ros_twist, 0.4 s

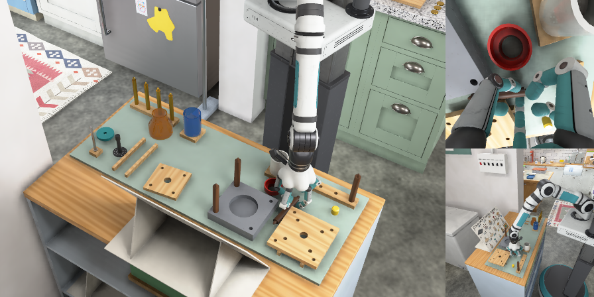R 444 395 29, 0 -1 -100, -54 84 0, 23, tips 0 -10 140, 26 -9 108, 16 22 108, -13 18 148, -25 -8 109. Base. Camera 1360 1018 1333, -50 -50 -71, -72 69 2

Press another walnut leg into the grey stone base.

twist: {linear: {x: -0.029, y: -0.007, z: 0.004}, angular: {x: 0.00, y: 0.00, z: 0.00}}
gripper: {position: 0.022}
thumb: {thumb_x: 0.000, thumb_y: 0.000, thumb_z: 0.000}
index: {index_x: 0.000, index_y: 0.000, index_z: 0.000}
middle: {middle_x: 0.000, middle_y: 0.000, middle_z: 0.000}
ring: {ring_x: -0.002, ring_y: 0.002, ring_z: 0.000}
little: {little_x: 0.000, little_y: 0.000, little_z: 0.000}
cmd_vel: {linear: {x: 0.000, y: 0.000}, angular: {z: 0.000}}
